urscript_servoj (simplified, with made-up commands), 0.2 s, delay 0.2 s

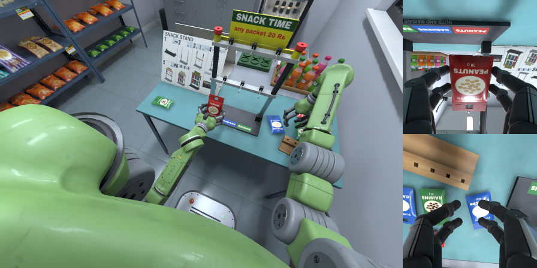R joints 3 30 55 26 59 -146 -45, 632 -229 101, 0 1 -100, -18 98 1, 30, tips 19 -23 147, 18 23 146, -18 23 146, -18 -22 147. L joints -12 -35 30 123 -1 -55 -61, 527 150 121, 95 -1 -31, 1 100 0, 70, tips 18 44 147, 18 -42 147, -18 -42 147, -18 44 147. Torso joints 561. Base. Camera 95 27 642, 47 21 -86, 40 -92 0
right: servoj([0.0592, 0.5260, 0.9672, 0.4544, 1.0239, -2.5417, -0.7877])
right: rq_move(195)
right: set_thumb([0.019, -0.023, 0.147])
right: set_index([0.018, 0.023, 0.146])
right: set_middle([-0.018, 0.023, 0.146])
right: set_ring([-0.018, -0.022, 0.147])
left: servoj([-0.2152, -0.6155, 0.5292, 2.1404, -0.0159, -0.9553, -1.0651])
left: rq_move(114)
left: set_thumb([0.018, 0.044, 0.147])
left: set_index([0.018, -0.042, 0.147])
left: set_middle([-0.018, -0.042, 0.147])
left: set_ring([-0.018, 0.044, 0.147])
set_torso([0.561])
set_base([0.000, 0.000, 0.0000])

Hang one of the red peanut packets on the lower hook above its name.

right: rq_move(194)
right: set_ring([-0.018, -0.023, 0.147])
left: servoj([-0.2127, -0.6084, 0.5400, 2.1381, -0.0041, -0.9727, -1.0682])
left: rq_move(144)
left: set_thumb([0.018, 0.039, 0.146])
left: set_index([0.018, -0.033, 0.147])
left: set_middle([-0.018, -0.033, 0.146])
left: set_ring([-0.018, 0.034, 0.146])
